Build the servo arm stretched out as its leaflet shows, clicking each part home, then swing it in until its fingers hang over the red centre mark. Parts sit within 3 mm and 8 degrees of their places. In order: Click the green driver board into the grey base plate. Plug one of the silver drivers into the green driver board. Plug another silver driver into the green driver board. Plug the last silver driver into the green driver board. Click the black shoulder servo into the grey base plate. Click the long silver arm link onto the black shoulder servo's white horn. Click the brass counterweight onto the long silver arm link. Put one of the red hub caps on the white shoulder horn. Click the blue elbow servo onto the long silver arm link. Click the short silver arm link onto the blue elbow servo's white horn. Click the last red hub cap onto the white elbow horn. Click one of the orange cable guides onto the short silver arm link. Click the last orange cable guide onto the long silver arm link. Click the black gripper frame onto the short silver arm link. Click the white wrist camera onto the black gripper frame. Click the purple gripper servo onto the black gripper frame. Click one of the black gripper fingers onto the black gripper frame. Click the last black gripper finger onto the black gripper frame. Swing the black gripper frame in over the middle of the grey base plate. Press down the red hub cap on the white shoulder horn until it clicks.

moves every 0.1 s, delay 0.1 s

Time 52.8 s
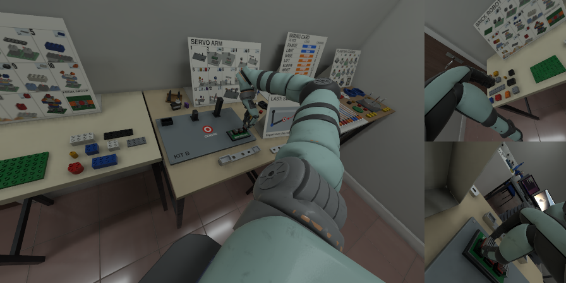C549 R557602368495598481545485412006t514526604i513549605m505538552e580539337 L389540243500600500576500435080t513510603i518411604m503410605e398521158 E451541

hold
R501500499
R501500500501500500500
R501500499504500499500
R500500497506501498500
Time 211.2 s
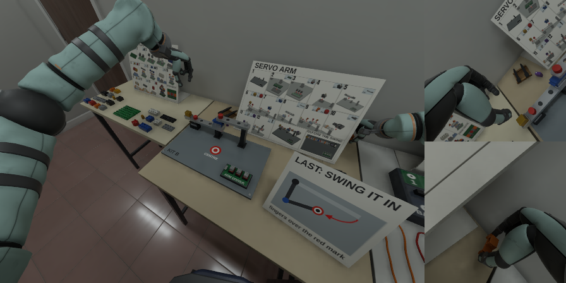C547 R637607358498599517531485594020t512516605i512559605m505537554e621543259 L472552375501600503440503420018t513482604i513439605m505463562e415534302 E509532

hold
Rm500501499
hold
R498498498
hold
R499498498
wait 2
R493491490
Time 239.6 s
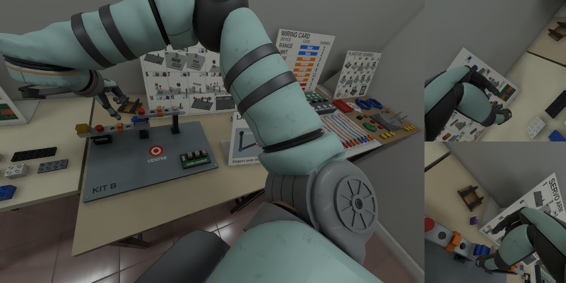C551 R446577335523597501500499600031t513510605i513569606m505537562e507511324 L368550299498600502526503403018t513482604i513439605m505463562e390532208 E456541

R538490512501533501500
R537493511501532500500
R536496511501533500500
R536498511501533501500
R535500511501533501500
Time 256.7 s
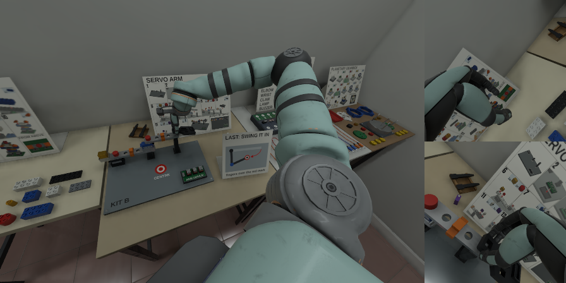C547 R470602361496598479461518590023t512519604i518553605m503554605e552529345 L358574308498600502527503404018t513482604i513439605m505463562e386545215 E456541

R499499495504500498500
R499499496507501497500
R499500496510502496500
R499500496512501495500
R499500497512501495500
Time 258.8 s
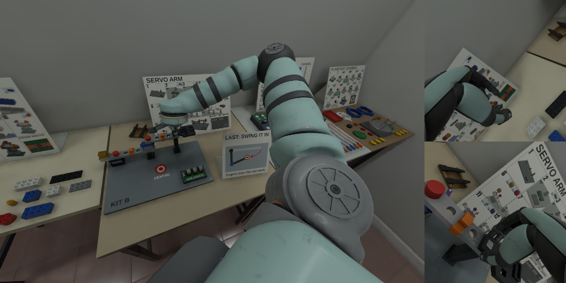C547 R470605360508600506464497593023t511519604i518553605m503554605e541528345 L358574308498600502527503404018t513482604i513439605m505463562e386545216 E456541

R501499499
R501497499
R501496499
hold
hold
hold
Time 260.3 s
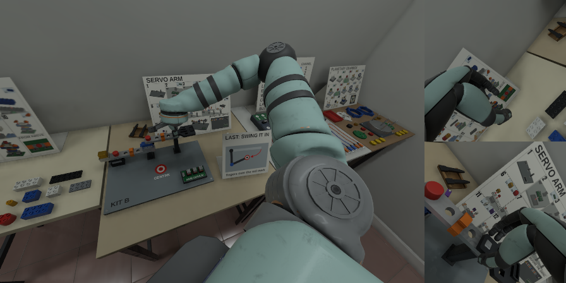C547 R470604359508600506464498593037t512513605i518562606m503562605e542527345 L358574308498600502527503404018t513482604i513439605m505463562e386545215 E456541

hold
hold
hold
R501493499t500501500
R501483499i500499500
R500475499
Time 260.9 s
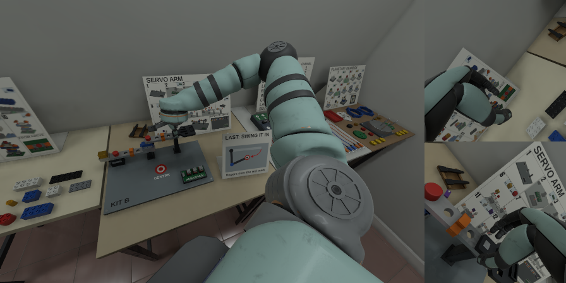C547 R470603359508600506464498593040t512513605i518566606m503565605e542527345 L358574308498600502527503404018t513482604i513439605m505463562e386545215 E456541

R500471499
R501472499
R501479499
R500487499
hold
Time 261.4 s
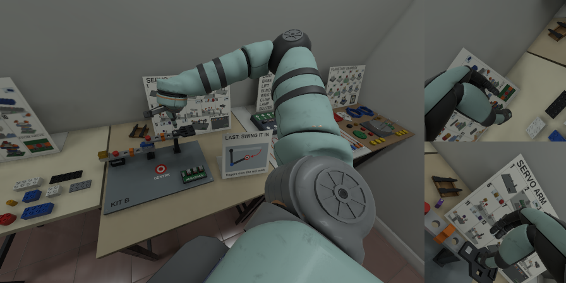C547 R470590359508600506464497593039t512514605i518565606m503565605e545521343 L358574308498600502527503404018t513482604i513439605m505463562e386545215 E456541

hold
R501499499
hold
R501497499 L501497498
Re498503500 Le500502503
Re499506501 L501497499e498505503
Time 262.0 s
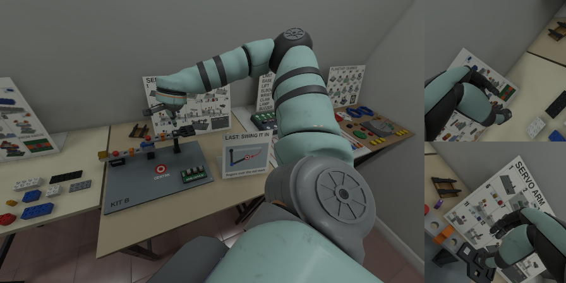C547 R470589359508600506464497593039t512514605i518565606m503565605e546520342 L358574307498600502527503404018t513482604i513439605m505463562e386545215 E456541

R501498499e500509501 Le497508503
Re501511501 Le496509503
Re502513502 Le496510503
Re501514502 Le495511504
Re501514502 Le495511504
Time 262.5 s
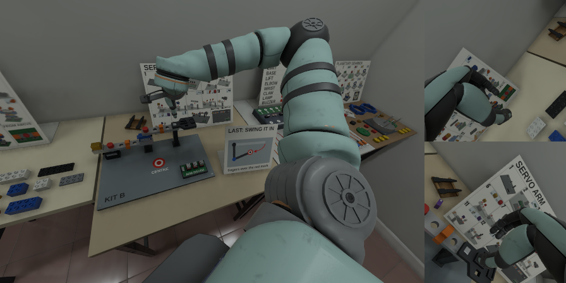C549 R474580356508600506464498593039t512514605i518565606m503565605e551515339 L362565304498600502526503404018t513482604i513439605m505463562e388539212 E456541

Re500516502 L501498498e495513505
R500498499e500515502 Le496511505
Re499513503 L501498499e497510505
Re498510502 L501499499e498508505
R501499499 Le499506503
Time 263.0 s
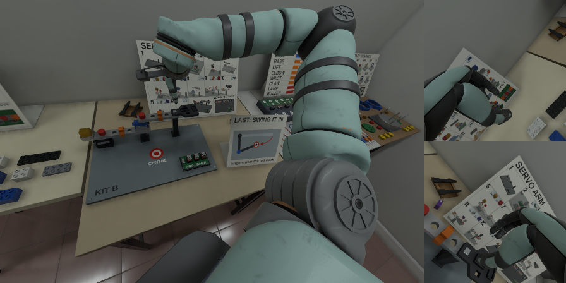C551 R479568351508600506465497594039t512514605i518565606m503565605e558512335 L367553300498600503526503403018t513482604i513439605m505463562e389534209 E456541

hold
hold
hold
hold
hold
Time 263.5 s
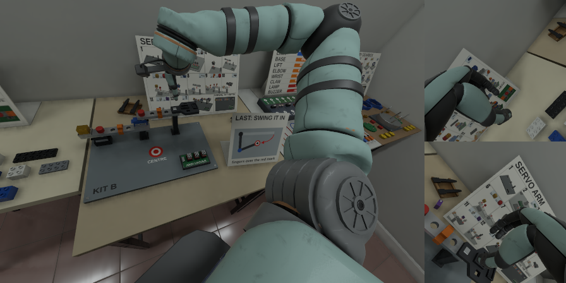C551 R480566351508600506465497594039t512514605i518565606m503565605e559511334 L368551300498600503526503403018t513482604i513439605m505463562e389533209 E456541

Ri499501500
Rt500496501i499506501m500493497
Rt500487501i497514501m501481486
Rt500480500i496520499m501474470
Rt500481498i496517497m501480466
Rm501491473
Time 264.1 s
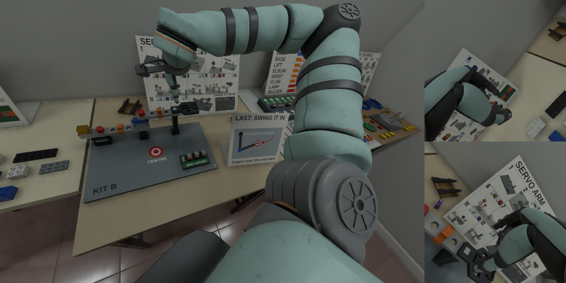C551 R480566351508600506465498594051t512499605i514582606m504541583e559511334 L368551300498600502526503403018t513482604i513439605m505463562e389533209 E456541

Rm501498489
Rm501500495
Rm500500497
R504499500500503500500t500508501i500496501
R511499503500511499500t500514501i500490501m500500499
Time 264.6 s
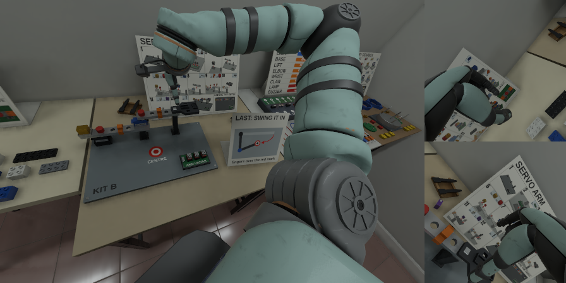C551 R480567351508600506465498594060t512490603i513589604m505536563e559511334 L368551300498600502526503403018t513482604i513439605m505463562e389533209 E456541

R518500507500519499500t500514501i500489501
R522502510501525499500t500511500i500487500
R524504510501530498500t500512500i500488500
R523505509500531498500t500506500i500489500
R521506509500532498500t500504500i500495500
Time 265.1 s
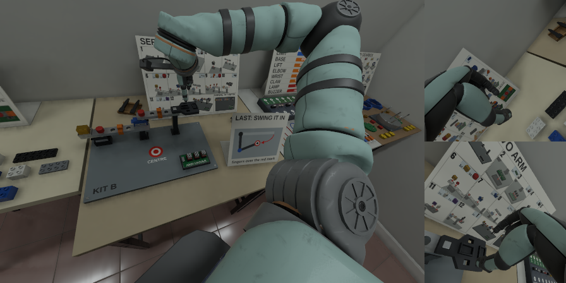C551 R491568356511599501509498600030t512510605i513569605m505536562e558511334 L368551300498600502526503403018t513482604i513439605m505463562e389533209 E456541

R520506509500532498500t500502500i500497500
R519506508500531498500t500502500
R519506508500531498500i500496500
R519506508500531498500i500499500
R518506507499531499500t500501500
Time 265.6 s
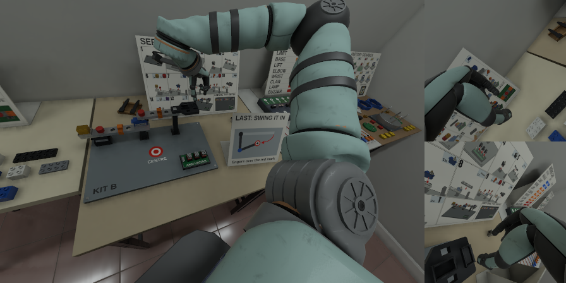C551 R501572361512599493564497577025t512513605i513564605m505536562e553511335 L368551300498600502526503403018t513482604i513439605m505463562e389533209 E456541

R517507507499531499500
R517507507499531499500
R517507506499531499500
R517507506499531499500
R517507506499530499500
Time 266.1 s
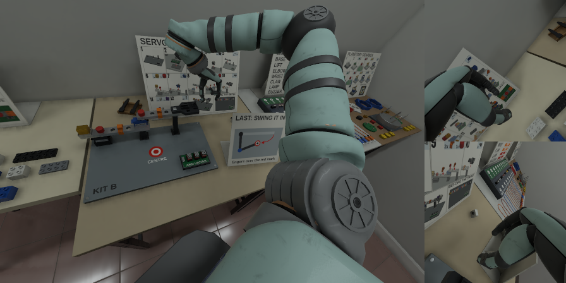C551 R510577365507599484597497526024t512514605i513564605m505536562e551514337 L368551300498600502526503403018t513482604i513439605m505463562e389533208 E456541

R517507506499530500500
R517507506500531500500
R517507506499531500500
R517507506499531500500
R517508506499531500500
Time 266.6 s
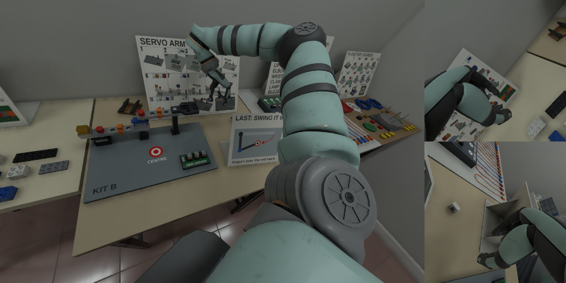C551 R519582369496598481594497466024t512514605i513564605m505536562e552520339 L368551300498600502526503403018t513482604i513439605m505463562e389533208 E456541

R516508505499530501500
R516508505499530501500
R518508505500531501500
R518509505500531501500
R518510505500531501500
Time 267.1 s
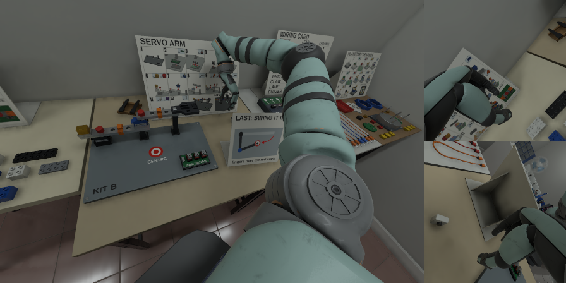C551 R528587373485598485558497419024t512514605i513564605m505536562e560528340 L368551300498600502526503403018t513482604i513439605m505463562e389533208 E456541

R518511505500531502500
R518511505500530502500
R519512505500531502500
R518513505500530502500
R517514505500528501500
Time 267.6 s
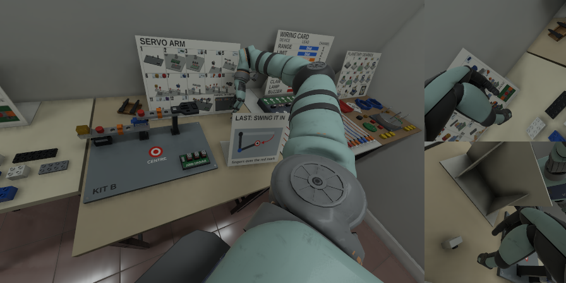C551 R538595378476597496502497400024t512514605i513564605m505536562e571536338 L368551300498600502526503403018t513482604i513439605m505463562e389533208 E456541

R515514504500524501500
R510512502501517501500
R505508500501510501500
hold
R500499498500501500500
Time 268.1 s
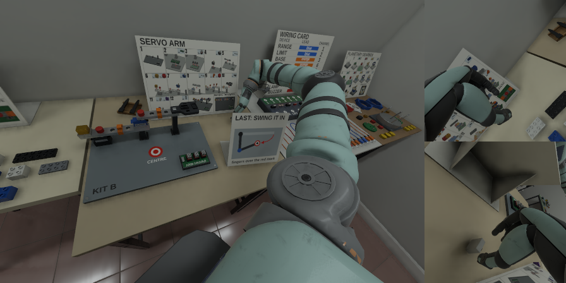C551 R543602380474597505469496405024t512514605i513564605m505536562e579538335 L367551300498600502526503403018t513482604i513439605m505463562e389533208 E456541

hold
hold
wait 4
R499506498501499500500
R498514498501498500500
R499514498
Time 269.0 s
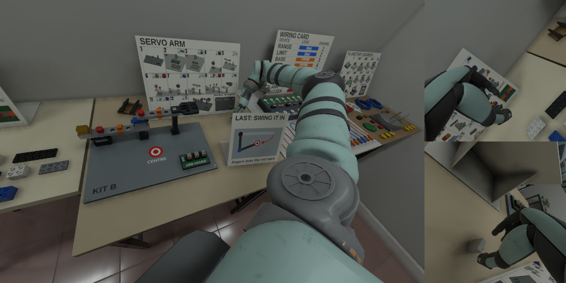C551 R543604380474597505469497405024t512514605i513564605m505536562e579539335 L367551300498600502526503403018t513482604i513439605m505463562e389533209 E456541

R499510499
R499504499
hold
hold
Rt500503500i500497500
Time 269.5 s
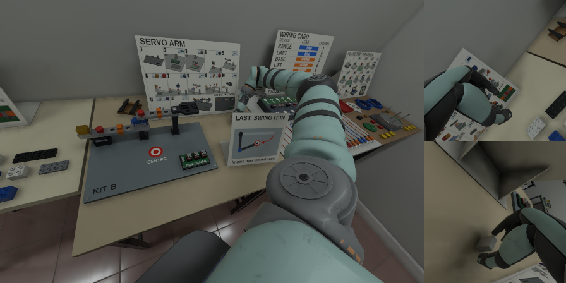C551 R542609380474597505470497405024t512514605i513564605m505536562e578541336 L367551300498600502526503403018t513482604i513439605m505463562e389533208 E456541

Rt500505500i500495500
Rt500505500i500495500
R500498498t500505500i500495500
Rt500505500i500495500
Rt500505500i500495500
Rt500505500i500495500
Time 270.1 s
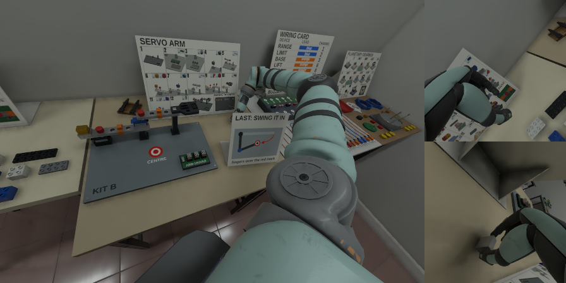C551 R543609380474597505470497405014t513520605i513558605m505536562e578541336 L367551300498600502526503403018t513482604i513439605m505463562e389533208 E456541

Rt500501500i500499500
Rt501505498i501495498m500500499
Rt501509497i501491497m500500497
Rt501511497i501489497
Rm500500497
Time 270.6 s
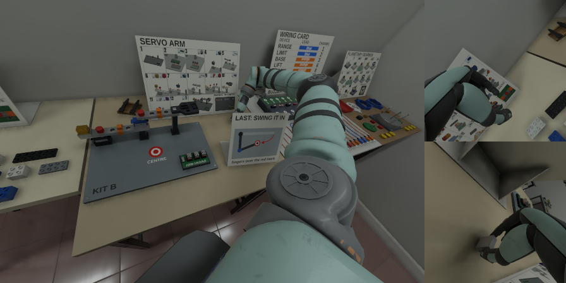C551 R543609380474597505470497405011t513523604i513555605m505536561e578541336 L367551300498600502526503403018t513482604i513439605m505463562e389533208 E456541

Rm500500497
R500496498
R500493498m500500497
R500489498
R500488498
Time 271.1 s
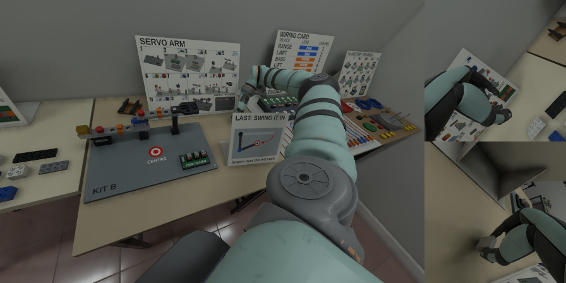C551 R543607380475597505470497405011t513523604i513554605m506537556e578541336 L367551300498600502526503403018t513482604i513439605m505463562e389533208 E456541

R500489498m500500498
R500490499
R500493499
Rm500501498
hold
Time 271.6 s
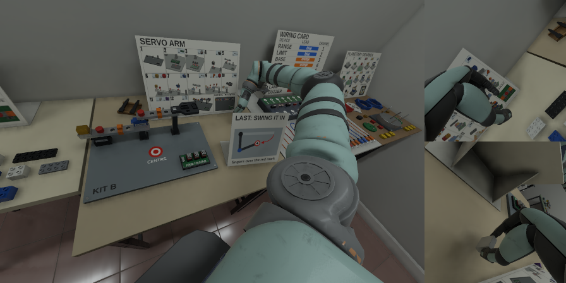C551 R543603380474597505470497405011t513523604i513554605m506537554e579539335 L367551300498600502526503403018t513482604i513439605m505463562e389533208 E456541

hold
R495494496500492499500
R490489494500483499500
R487485493501476499500
R485484493501471498500
R485485493501469498500
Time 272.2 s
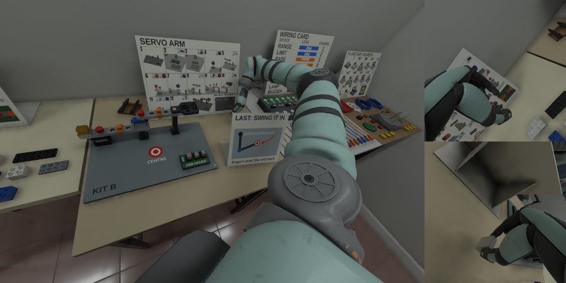C551 R539600378475597500493498400011t513523604i513554605m506538552e575538337 L367551300498600502526503403018t513482604i513439605m505463562e389533208 E456541

R486486493501469498500
R487486493501469498500
R487487493502470499500
R488488493502470499500
R488488492502469499500
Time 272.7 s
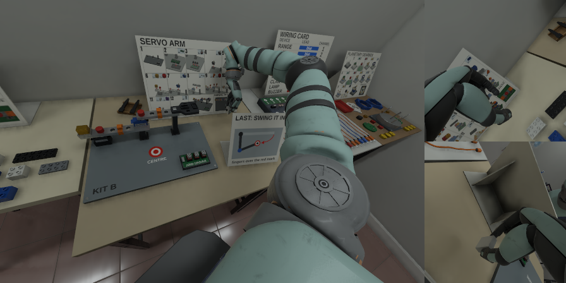C551 R532593375481598489550500413011t513523604i513554605m506538552e565533340 L368551300498600502526503403018t513482604i513439605m505463562e389533208 E456541

R488488493502469499500
R488489494502469499500
R488489493502469500500
R489489493502470500500
R489489494502470500500
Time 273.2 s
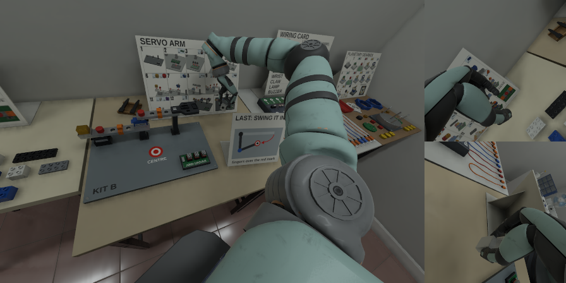C551 R526587372490598484590502457011t513523604i513554605m506538552e560526339 L368551300498600502526503403018t513482604i513439605m505463562e389533208 E456541

R489490494502470500500
R489490493501470501500
R490490493501470501500
R490490494502469501500
R489489494501470502500t500511497i502490497
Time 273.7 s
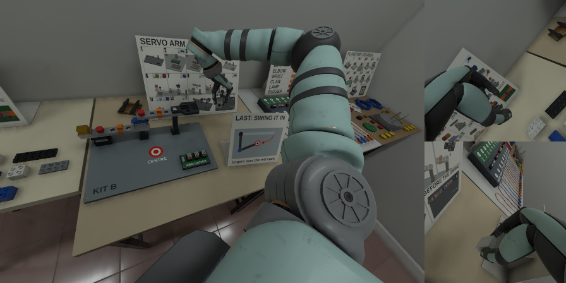C551 R520582369499599485599503515011t513523604i513554605m506538552e560520337 L368551300498600502526503403018t513482604i513439605m505463562e389533208 E456541

R489489493501470502500
R489490493501470502500
R489490494500469502500
R489490494500470502500
R489489493500470503500
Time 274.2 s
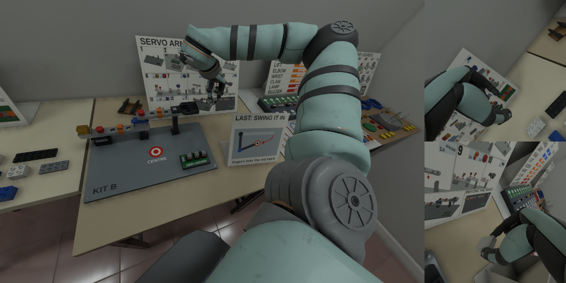C551 R514578366504599487573506568011t512523604i513555605m506538552e565517335 L368551300498600502526503403018t513482604i513439605m505463562e389533209 E456541

R489489492500469503500
R488489493500470502500
R487490493499470502500
R486490492499470503500
R486489492499470503500
